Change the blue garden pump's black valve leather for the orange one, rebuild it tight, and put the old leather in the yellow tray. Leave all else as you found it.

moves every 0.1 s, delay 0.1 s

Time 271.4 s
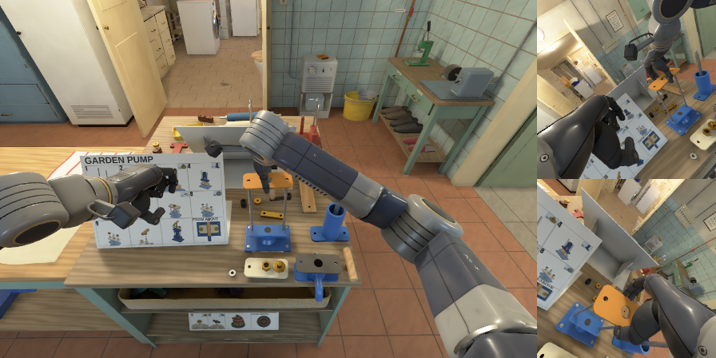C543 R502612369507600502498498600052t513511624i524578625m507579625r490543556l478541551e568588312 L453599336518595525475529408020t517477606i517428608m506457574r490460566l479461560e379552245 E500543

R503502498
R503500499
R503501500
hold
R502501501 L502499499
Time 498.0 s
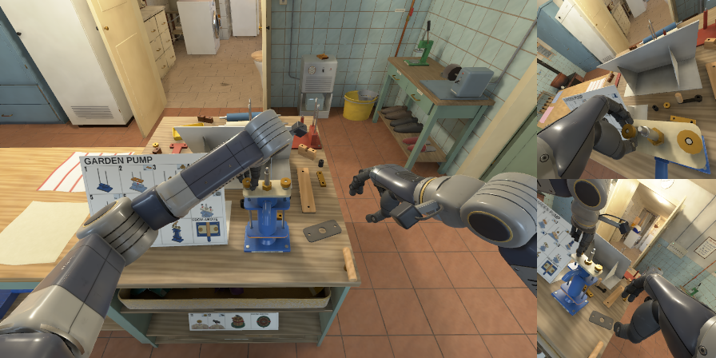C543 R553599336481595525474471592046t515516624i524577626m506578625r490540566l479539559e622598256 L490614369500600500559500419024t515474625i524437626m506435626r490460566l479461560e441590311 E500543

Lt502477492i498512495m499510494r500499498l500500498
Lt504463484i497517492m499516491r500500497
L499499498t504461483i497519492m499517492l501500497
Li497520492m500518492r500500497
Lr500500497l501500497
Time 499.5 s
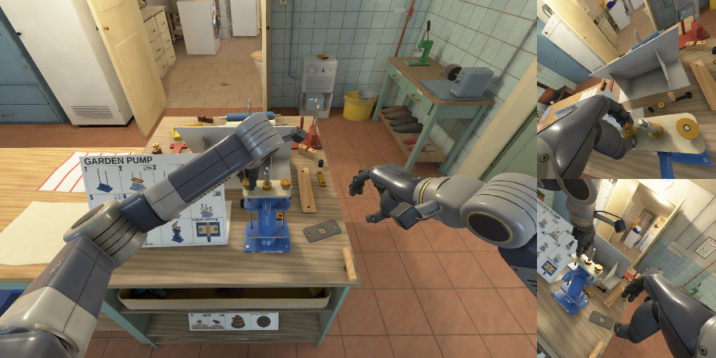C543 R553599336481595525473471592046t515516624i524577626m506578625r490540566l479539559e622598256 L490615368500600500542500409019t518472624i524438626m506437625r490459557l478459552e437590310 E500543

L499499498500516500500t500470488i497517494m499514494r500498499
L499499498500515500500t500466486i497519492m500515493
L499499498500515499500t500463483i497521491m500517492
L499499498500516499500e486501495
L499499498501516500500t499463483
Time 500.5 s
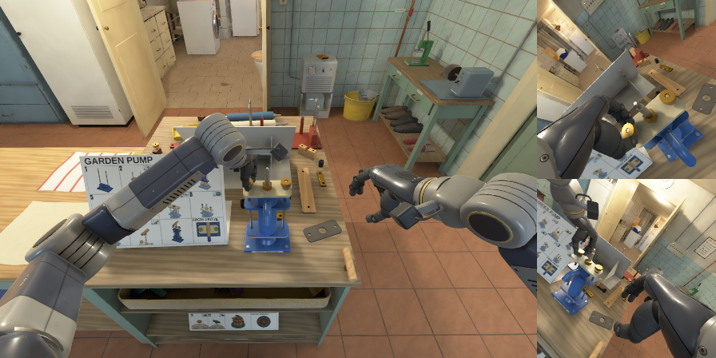C543 R553599336481595525473471592046t515516624i524577626m506578625r490540566l479539559e622598256 L490614368500600500484500401018t518472624i526439625m507437625r490457555l478458551e424593304 E500543

L499499499500515500500
L499499499500515500500e493498498
L499499499500516500500
L499499499500516500500
L499499499500516499500
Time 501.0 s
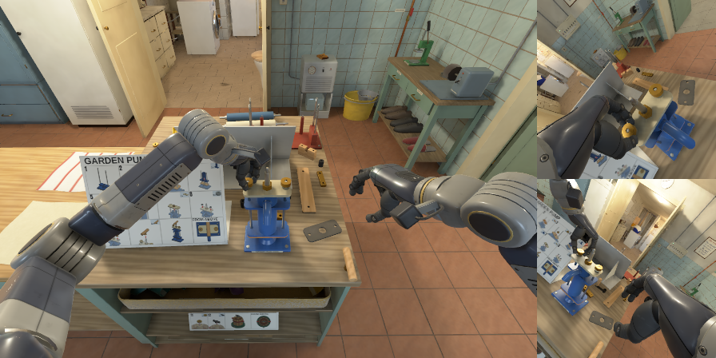C543 R553599336481595525473471592046t515516624i524577626m506578625r490540566l479539559e622598256 L490614368500600500459500409018t518472624i526439625m507437625r490457555l478458551e420593302 E500543

L499499499500516499500
L499499499500516500500t498463483
L499499498500516500500
L499499498500514500500
L499499499501509500500
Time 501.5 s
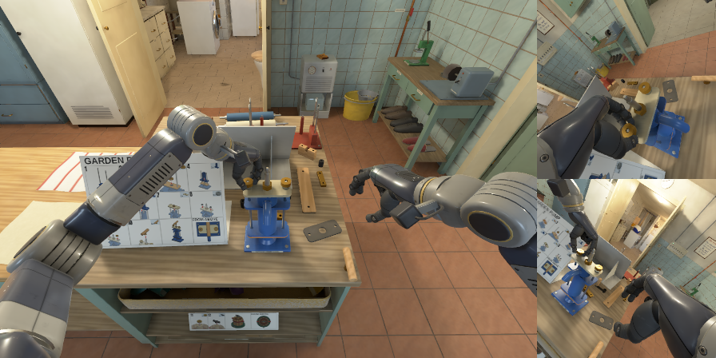C543 R553599336481595525473471592046t515516624i524577626m506578625r490540566l479539559e622598256 L490614368500600500434500425018t518472624i526439625m507437625r490457555l478458551e419593302 E500543

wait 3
Lt497473490i496514495m499512495
Lt499492498i499504499m500504499
Lt500501500i500499500m500499500
Lt500502500i501498500m500498500
Lt499503500i500497500m500496500
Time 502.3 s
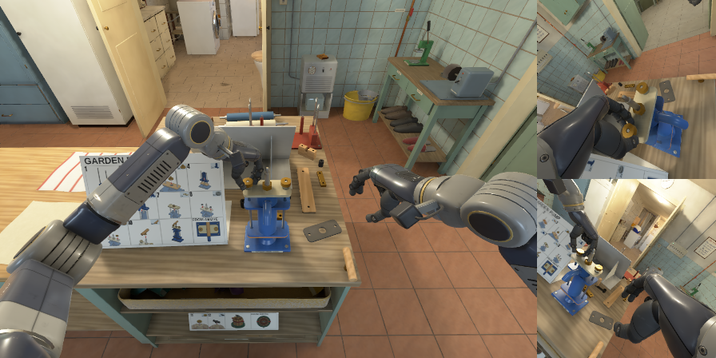C543 R553599336481595525473471592046t515516624i524577626m506578625r490540566l479539559e622598256 L490614368500600501429500430021t520473624i526438626m507437625r490457555l478458551e419593302 E500543

Lt499503500i500495500m500496500
Lt497510500i499487500m500489500r500501502l500501501
Lt497507500i499490500r500502506l501502505
Li498493500m499494500r500502504l500502504
Lt498500500r500501507
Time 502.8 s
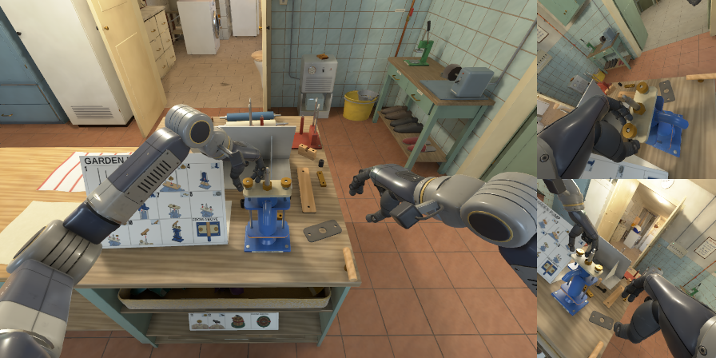C543 R553599336481595525473471592046t515516624i524577626m506578625r490540566l479539559e622598256 L490614368500600501429500430040t517481624i525426626m507426625r490458558l478460552e419593302 E500543

Ll501502503
Lr500501504l501501503
L499499498500495500500r500500502e498497500
L499499498499478500500r500500502
L499499499499462500500l500500501
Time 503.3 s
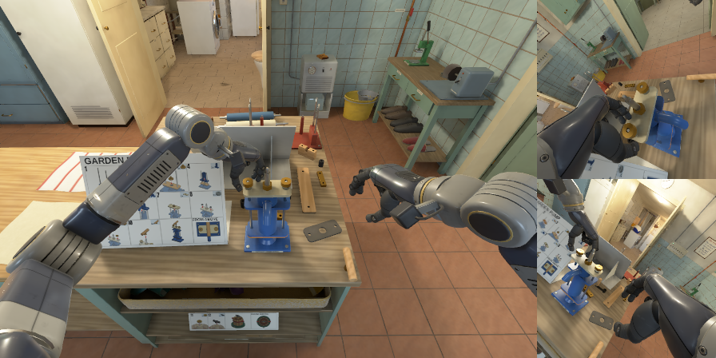C543 R553599336481595525473471592046t515516624i524577626m506578625r490540566l479539559e622598256 L490614368500600500431500428042t515482624i524424626m506425625r490460565l479462558e419593302 E500543

L501500499500455500500
L501499499501453500500l500499501
L500499499501452500500l500499501e527493515
L500499499500452500500
L500499499500453501500
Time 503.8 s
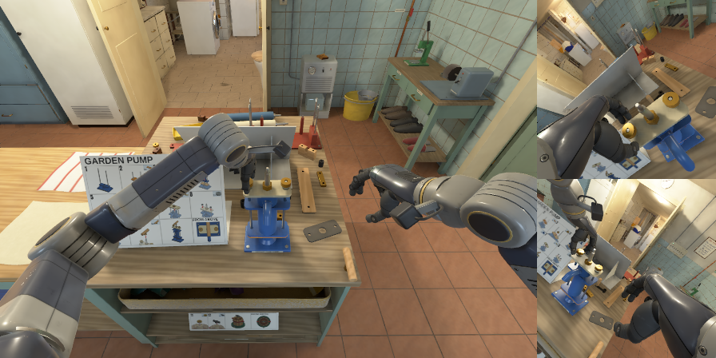C543 R553599336482595525473471592046t515516624i524577626m506578625r490540566l479539559e622598256 L490614368501600500504500400042t515482624i524424626m506425625r490459566l479461559e427592306 E500543

L500499498500457501500e538489513
L499499498500474501500
L499499498
hold
L498500498500500500500t500495500i500507500m500505500
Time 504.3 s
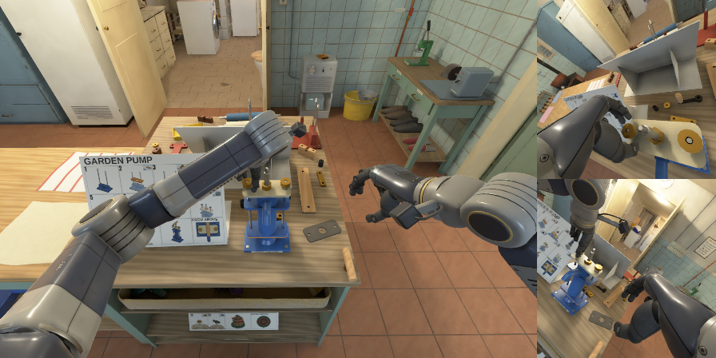C543 R553599336481595525474471592046t515516624i524577626m506578625r490540566l479539559e622598256 L490614368500600500559500419042t515482624i524424626m506425625r490459566l479461559e440588311 E500543

hold
Lt500495500i500507500m500505500
L500499499t500496500i500507500m500505500
Lt500496500i500507500m500505500
Lt499496500i500507499m500505500
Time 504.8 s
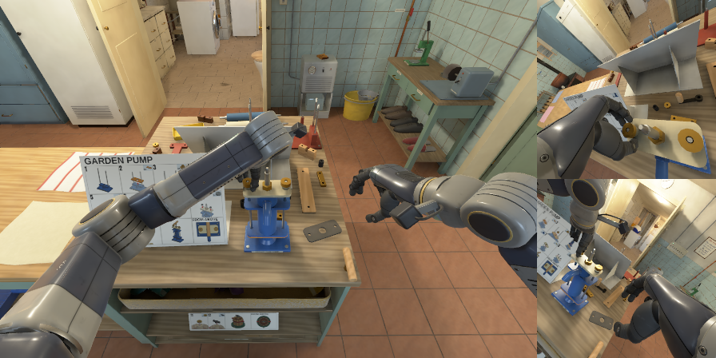C543 R553599336481595525473471592046t515516624i524577626m506578625r490540566l479539559e622598256 L490614368500600500559500419029t516476624i524433626m506431625r490459566l479461559e440588311 E500543

Lt499496500i500503499m500505500
Lt500498500m500505500
Lt501492498i499506498m500504498r500500499
Lt502478493i498513496m500509495r500500497l500500498
Lt503472490i497517495m499513494l501500497
Lt502473490r500500497
Lr500500497l501499497
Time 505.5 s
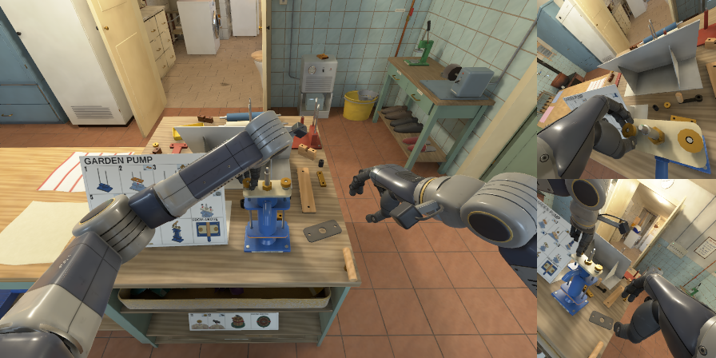C543 R553599336481595525473471592046t515516624i524577626m506578625r490540566l479539559e622598256 L490614368500600500559500419020t516472624i524437626m506436625r490459564l479461558e440588311 E500543

hold
Lr500500497l500500498
L499499499500502500500r500500497l500500498
L498499499500507500500
L498499499500513500500r499499497l500499498
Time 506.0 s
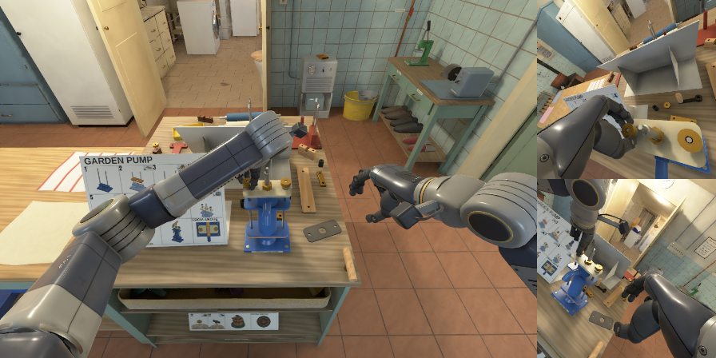C543 R553599336481595525473471592046t515516624i524577626m506578625r490540566l479539559e622598256 L490614368500600500558500418019t515471624i524437626m505437625r491460560l479460554e440588311 E500543

L499499499500515500500t502472489i497518493m500513494l500499498
L499499499500516499500t501468486i497520492m500514493
L499499499500516499500t501465484i497521491m500515492r500499499l500499499
L500498499500516500500t499463483i497522491m500515492r500499499l500499499
L500498500500516500500
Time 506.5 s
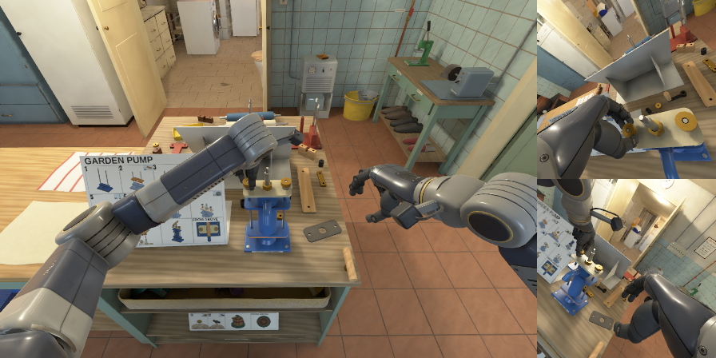C543 R553599336481595525473471592046t515516624i524577626m506578625r490540566l479539559e622598256 L490614368500600500534500406018t520471624i524437626m505438624r490459557l478459552e434590309 E500543

L500498500500515500500t497464483m501514493r500499499
L500498500501511500500
L500498500501508500500t495464483
L500498500500506499500
L500498500500506499500e495498499
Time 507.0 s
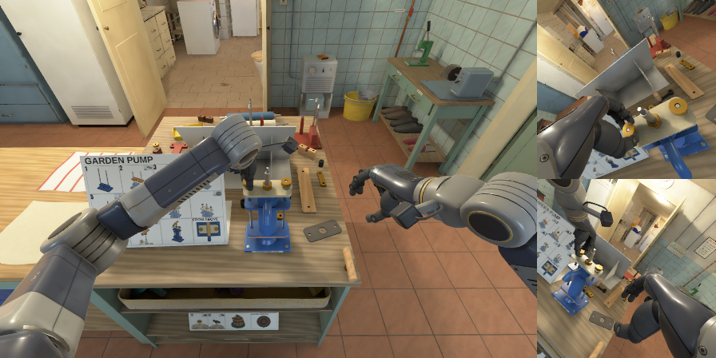C542 R554599336481595525473471592046t515516624i524577626m506578625r490540566l479539559e622598256 L490614368500600500512500401017t521470624i526438626m505439624r490457556l478458551e429592307 E500543

L500498500500506500500
L501498500501506500500
L501498500501505500500t493464483
L500498500500506500500
L500498500500506500500
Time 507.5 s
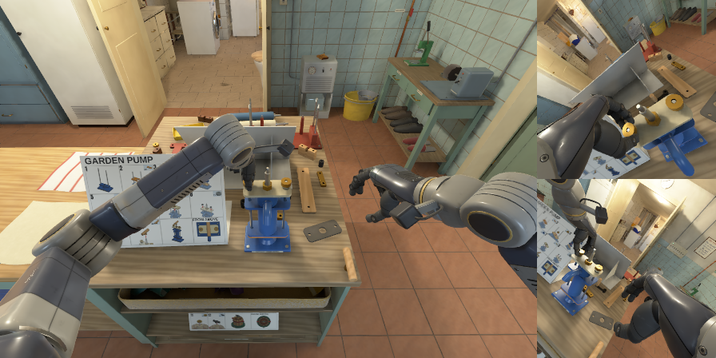C542 R554599336482595525473471592046t515516624i524577626m506578625r490540566l479539559e623598256 L490614368500600500503500400017t521471624i526438626m505439624r490457556l478458551e427592306 E500543

L500498500500506500500
L501498500501506500500
L501498500501506499500t492464483m500514494
L500498499500506499500
L500498500500506500500
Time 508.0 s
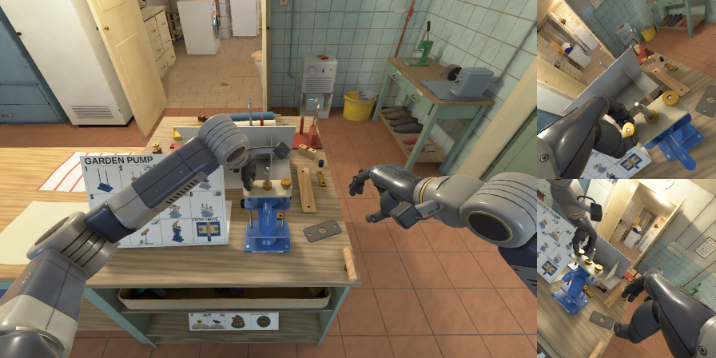C542 R554599336481595525473471592046t515516624i524577626m506578625r490540566l479539559e622598256 L490614368500600500493500400017t520471624i526438626m505439624r490457556l478458551e425592305 E500543

L500498500500506500500t491464483
L500498499500506500500
L500498499500506500500
L500498500501506500500
L500498500501506499500
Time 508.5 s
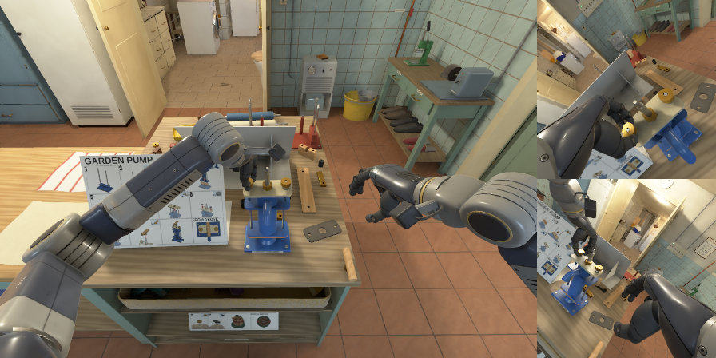C543 R553599336481595525473471592046t515516624i524577626m506578625r490540566l479539559e622598256 L490614368500600500483500401017t519471624i526438626m505439625r490457556l478458551e423593304 E500543

L500498500500506499500t490464483m501514493
L500498500500506500500e496496500
L500499499500498500500
hold
hold
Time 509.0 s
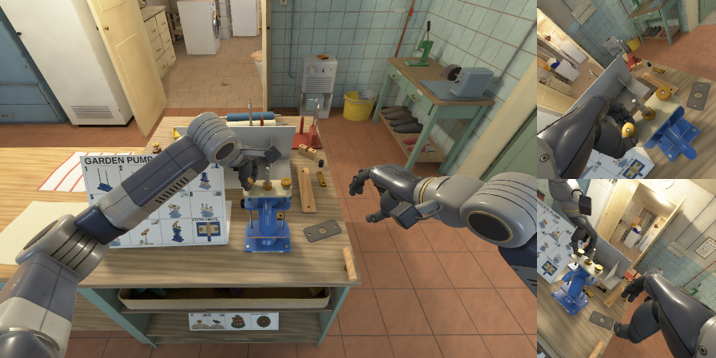C542 R554599336482595525473471592046t515516624i524577626m506578625r490540566l479539559e622598256 L490614368500600500476500403017t519471624i526438626m505438625r490457556l478458551e422592304 E500543

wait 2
Lt496478492i496513495m500509496
Lt499496499i499502499m500502499
Lt500501500i500499500m500499500
Lt499502500i501498500m500497500
L499500499500501500500t499503500i501497500m500496500
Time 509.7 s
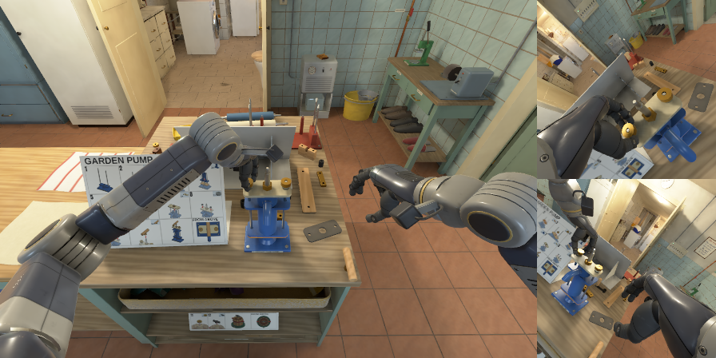C543 R553599336481595525473471592046t515516624i524577626m506578625r490540566l479539559e622598256 L490614368500600500480500402021t519473624i526436626m505437625r490457556l478458551e422592304 E500543

Lt498505500i500493500m500494500r500501501l500501501
Lt497512500i499486500m501487500r500503503
Lt497510500i498489500m501490500r500502506l501502505
Lt498506500m501493500r500501504l501501503
Lt499501500m501498500r500500503l501501506
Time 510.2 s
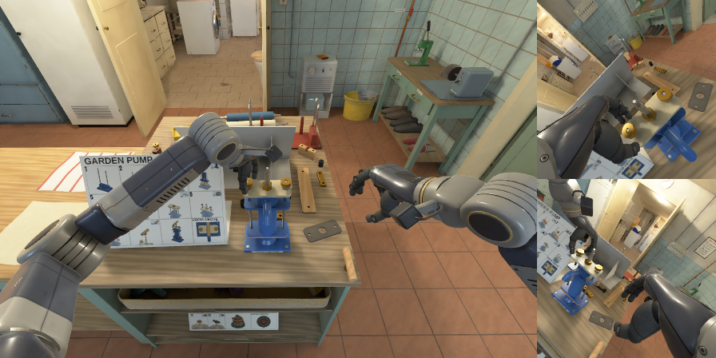C543 R553599336481595525473471592046t515516624i524577626m506578625r490540566l479539559e622598256 L490614368500600500479500402045t516484624i525423626m505424625r490460560l478460554e422592304 E500543

Li499500500r500500502
Lr500500502l500501504
R496500502500499499500 L500495498r500500502l500500502
R487502510498495498500 L500486498r500500502
R477504518497492496500 L497480497501500499500r500500502
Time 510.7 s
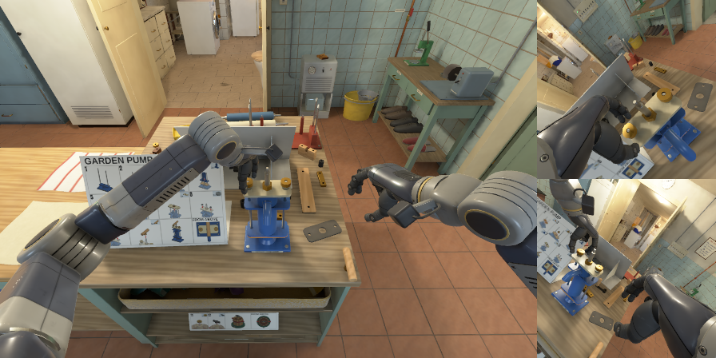C542 R552599337482595524472471592046t515516624i524577626m506578625r490540566l479539559e622598257 L490613368500600500479500402046t515484624i524423626m506423625r490460564l478461559e422592304 E500543

R469505526496489494500 L489481491502501499500r500500502
R463505530495486493500 L478485483504501498500
R461504530495486493500e480476553 L468488474506501496500
R461504529495486494500e475477549 L462491468507502495500
R461504529495486494500e470480546 L461492465507503495500
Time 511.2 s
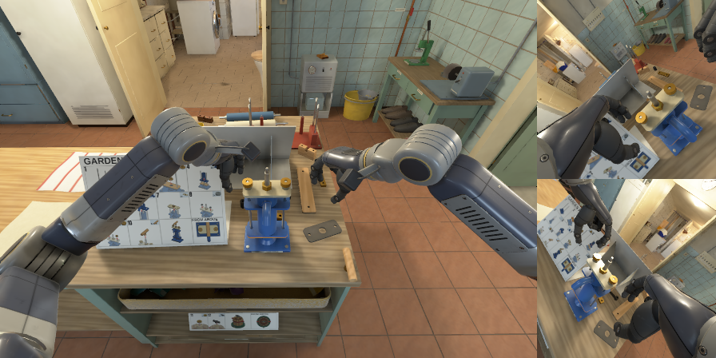C543 R535602352489599511449485584046t515516624i524577626m506578625r490540566l479539559e616588281 L480605360505600508478509403046t515484624i524423626m506423625r490460566l479461559e414593298 E500543

R463504528495486494500e466482542 L462491465507503495500
R468504525496488494500 L461490466507502495500
R475504522497490495500 L462490468506502495500
R481502517498492497500 L467491470506502496500
R487500511498495498500 L473493474505502497500
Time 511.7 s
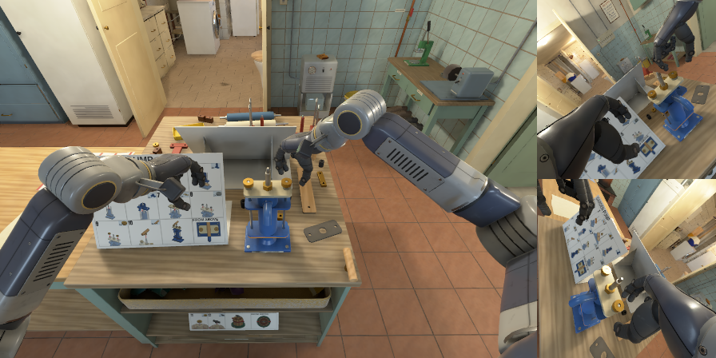C543 R519605365498600501431498572046t515516624i524577626m506578625r490540566l479539559e599578302 L462600344514597520475523406046t515484624i524423626m506423625r490460566l479461559e400606273 E500543

R494499505 L480495481504501498500
L487497488502501498500
L495499494
hold
hold
